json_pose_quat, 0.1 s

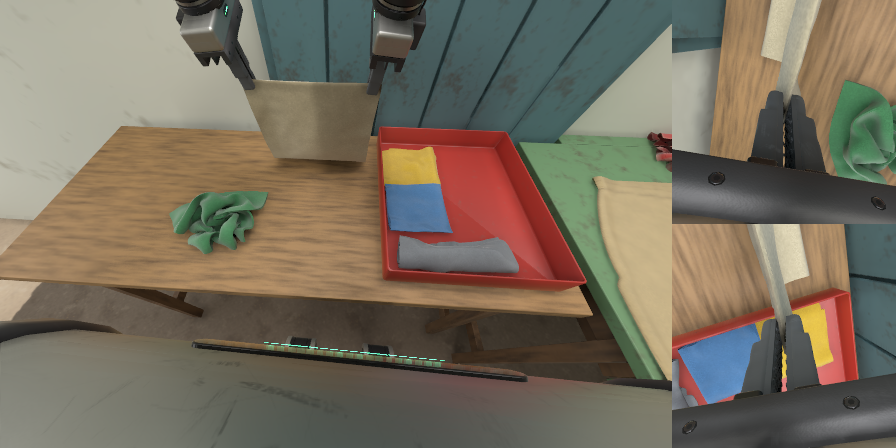R 544 -24 1060, 28 11 -95, 96 2 29, 6. L 539 208 1061, 30 -9 -95, -95 -4 -29, 4. Base. Head 5 58. Camera 109 6 1270, 53 5 -85, 9 -100 0
{"right": {"position": [0.544, -0.024, 1.060], "rotation": [0.066, 0.687, 0.710, 0.138], "gripper": 0.006}, "left": {"position": [0.539, 0.208, 1.061], "rotation": [0.072, -0.707, 0.689, -0.140], "gripper": 0.004}, "base": [0.000, 0.000, 0.000], "head": [0.088, 1.011]}

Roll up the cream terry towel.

{"right": {"position": [0.511, -0.025, 1.032], "rotation": [0.028, 0.691, 0.716, 0.101], "gripper": 0.007}, "left": {"position": [0.505, 0.207, 1.032], "rotation": [0.031, -0.711, 0.695, -0.100], "gripper": 0.001}}
